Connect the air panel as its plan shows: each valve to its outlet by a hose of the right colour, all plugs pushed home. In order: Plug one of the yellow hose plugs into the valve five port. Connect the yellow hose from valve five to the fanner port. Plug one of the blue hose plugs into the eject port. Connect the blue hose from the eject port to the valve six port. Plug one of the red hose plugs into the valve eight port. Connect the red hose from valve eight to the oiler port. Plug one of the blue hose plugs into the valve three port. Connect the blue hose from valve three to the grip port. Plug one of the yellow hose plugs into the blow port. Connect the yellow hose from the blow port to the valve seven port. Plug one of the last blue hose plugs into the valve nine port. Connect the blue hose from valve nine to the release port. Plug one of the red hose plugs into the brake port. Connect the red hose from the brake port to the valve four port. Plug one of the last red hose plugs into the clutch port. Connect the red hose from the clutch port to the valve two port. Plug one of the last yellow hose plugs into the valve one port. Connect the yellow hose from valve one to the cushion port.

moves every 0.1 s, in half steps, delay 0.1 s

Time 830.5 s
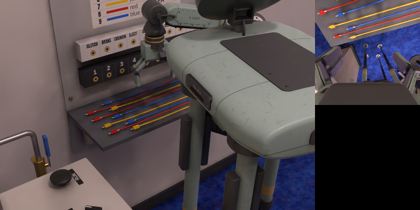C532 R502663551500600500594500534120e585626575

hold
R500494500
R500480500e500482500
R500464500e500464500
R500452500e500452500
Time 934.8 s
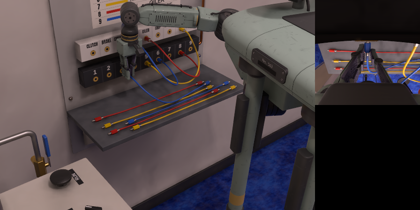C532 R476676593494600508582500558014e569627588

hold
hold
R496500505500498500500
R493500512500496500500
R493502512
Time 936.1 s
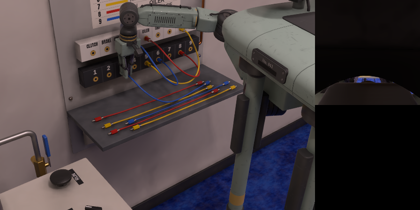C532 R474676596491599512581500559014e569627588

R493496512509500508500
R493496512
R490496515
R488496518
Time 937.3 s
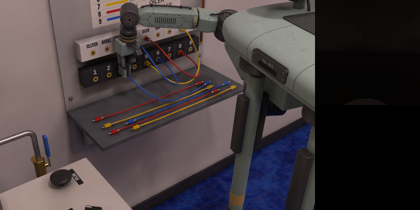C532 R472676598489598515580500560015e569627588

hold
hold
hold
hold
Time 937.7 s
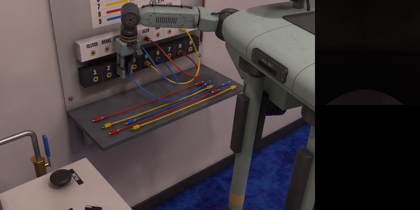C532 R472676597488598515580501560031e570626588

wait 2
R505484494500500500520
R511470483498502499500
R521460465497510497500
R526464449494520495500
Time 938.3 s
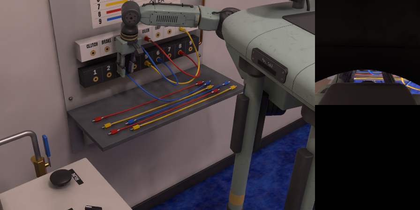C532 R473673596488598515581501559037e571625588

R528476438489528491500e500474490
R525492435486532491500e496480492
R520502434485534493500e497488495
R519508433484536495500e497496497
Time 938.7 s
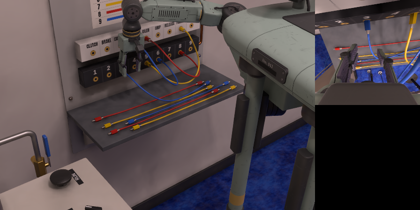C532 R479668584494599511590500544051e571620586

R519512433484534495500e498498499
R519514433484534495500
R519516433483534496500
R518518434484534497500
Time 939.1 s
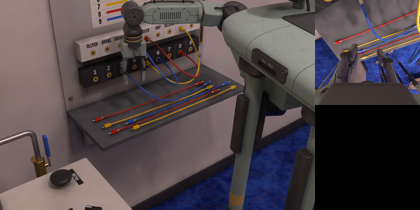C532 R483670570499600500598500520051e571619586

R516520436483534499500
R516522436483534499500e519506505
R516524436482534500500e520504504
R516526436483536502500
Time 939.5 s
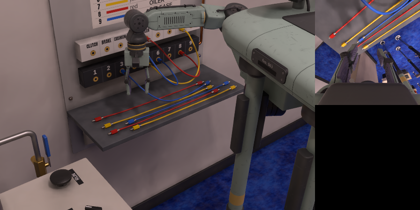C532 R486675556499599489600500495051e574621587

R515530437483536505500
R515532437483534505500
R514540439483534505500
R511546442484534507500
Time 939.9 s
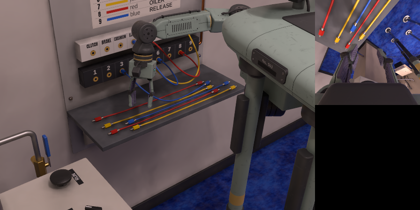C532 R490681543493597479595500470051e578623588

R510554454484532510500e534524509
R508558462481530513500e541530510
R507566472479530516500
R506570479479528519500
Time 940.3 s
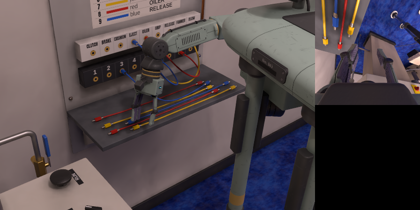C532 R492691533481594471586501448051e584628590

R508570491479524522500
R509570495480522525500
R510566498480522525500e575574497
R510566498480522525500e574572491
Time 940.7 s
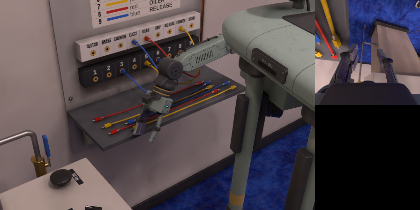C532 R493706529462584463574504433051e597641592

R508566499481522523500
R508566499481524523500
R510566498478524524500e580614462
R510564498479522522500e588640440
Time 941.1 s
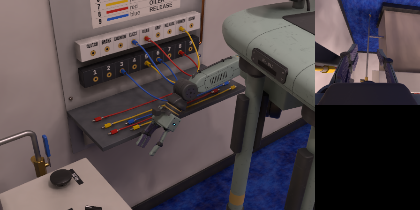C532 R495720529442570459561505421051e612659589

R508562496481522523500e587648419
R505558497481522523500e579630407
R505554497481522523500e568606404
R503550497481522520500e551582412
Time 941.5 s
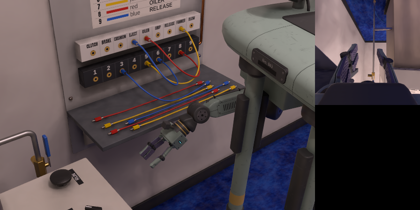C532 R496733528424552461547502412051e629687573

R498562496481520520500e526552443
R495572496483518517500e502530476
R493570502487516515500e498538470
R491558505489516514500e512574416
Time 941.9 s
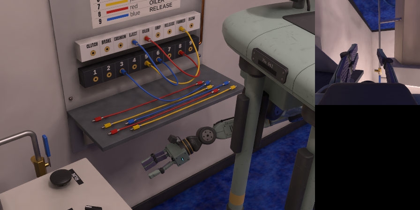C532 R496745527413535467534496406051e636699561

R489548507489514514500e519594376
R490538502490512512500e508580383
R492526501494508508500e497552418
R496514499e497526456
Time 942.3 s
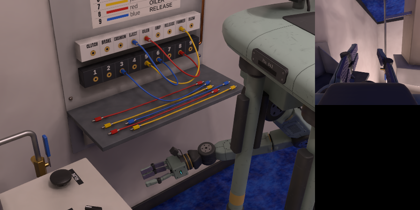C532 R494756528406523473525490404051e638716540

R497504500e497506487
R500502500500500500500e499498504
Re499498504
hold
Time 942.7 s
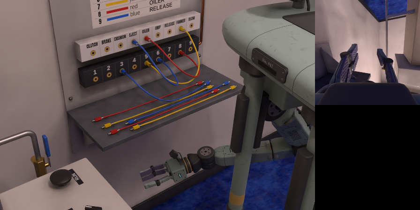C532 R493757528406521475524490403051e637719534

hold
R500496516
R501492534
R499488548
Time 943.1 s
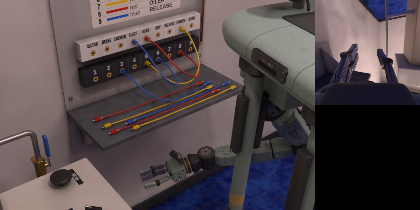C532 R493757529406521475523489403051e637719535

R499488551
R500488547498500499500
R501490540
R499494523
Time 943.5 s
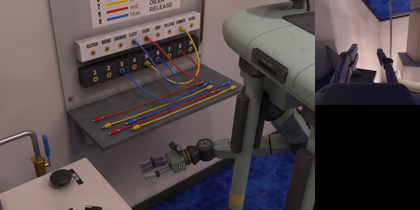C532 R493755539406522475524489403051e636718537

hold
hold
R500500500
R500502500
R499508492
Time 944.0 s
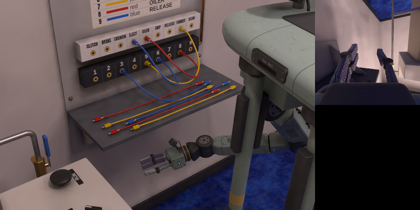C532 R493754542406522475523489403051e636718538

R498516483
R497524475
R496528471
R497530469
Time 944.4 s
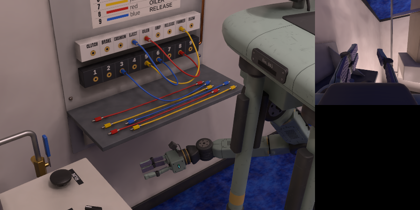C532 R493757539406522475523489403051e636719536

R497530469502500501500
R497526472
R498518477
R499510489
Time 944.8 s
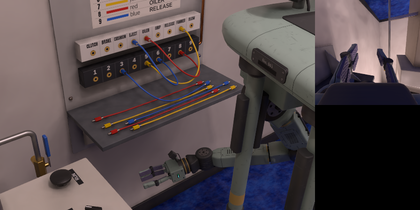C532 R492763532406521475523489403051e634723531

hold
hold
hold
R510486498504496495480
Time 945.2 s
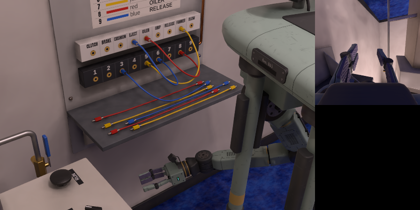C532 R492764531406521475523489403051e634723530

R521470496508492491500
R532448495513488485500
R538430495516482480500e514372654
R537414499518480481500e505366633
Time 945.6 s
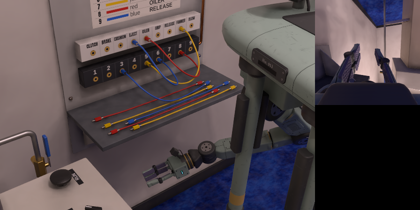C532 R497756530410531470529494405035e638712545

R532414505515480481500e507392583
R525424507516480480500
R518436510519478477500
R517442511520478475500
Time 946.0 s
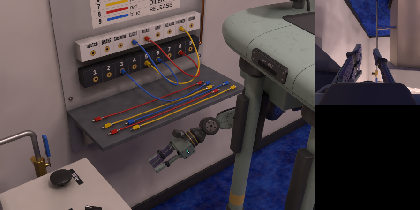C532 R503740531420548463543501410031e639689565

R515438513520476475500
R517434514521476478500e463398558
R517432514521476478500
R519428515520476475500
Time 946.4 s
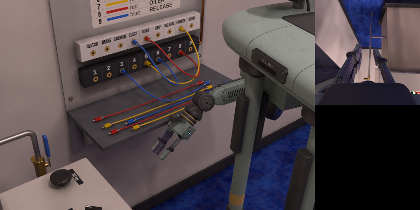C532 R507726534437566460558505418031e633671577

R519426515520476475500
R517428514519478477500
R519428515519478477500
R519428518520476475500
